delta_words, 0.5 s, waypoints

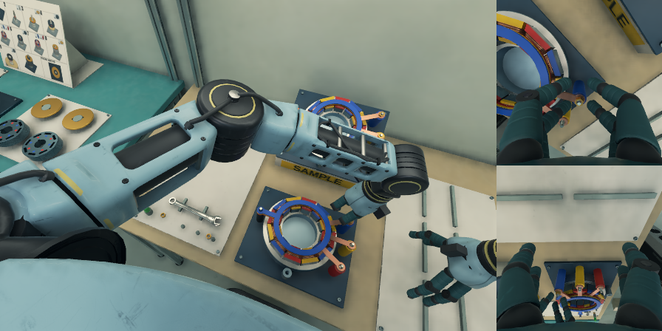R 378 545 97, -24 97 10, -38 0 -92, 112, tips 19 -66 132, 19 66 131, -19 66 131, -19 -66 131. L 251 550 227, -3 100 8, 92 0 39, 20, tips 19 18 131, 19 -18 131, -19 -19 131, -19 19 131. Base. Camera 1531, 0 83 55, 100 0 0

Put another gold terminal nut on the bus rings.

R right 0t500500500i500500500m500500500r500499500 L left 1 up 7 near 1 ccw 4 open 1t500500500i500500500m500500501r500500500 B500500500
